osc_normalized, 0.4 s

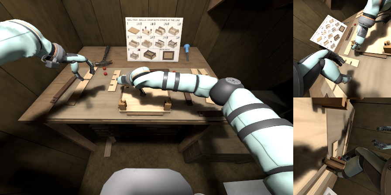R 588 123 86, 79 2 -61, -5 100 -2, 22, tips 13 23 104, 18 57 105, 3 57 105. L 511 269 181, 0 0 -100, -87 50 0, 40, tips 13 -13 104, 18 -66 106, 4 -65 105. Base. Head 1 42. Camera 153 3 464, 64 1 -77, 1 -100 0

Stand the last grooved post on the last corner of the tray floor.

[0.001, -0.001, -0.017, 0.008, -0.007, -0.013, 0.82, 0.000, 0.000, 0.000, 0.000, 0.000, 0.000, 0.000, 0.000, 0.000, 0.000, 0.000, 0.000, 0.000, 0.000, 0.000, 0.01, 0.000, 0.000, 0.000, 0.000, 0.000, 0.000, 0.000, 0.000, 0.000, 0.000, 0.000, 0.000, 0.000, 0.000]
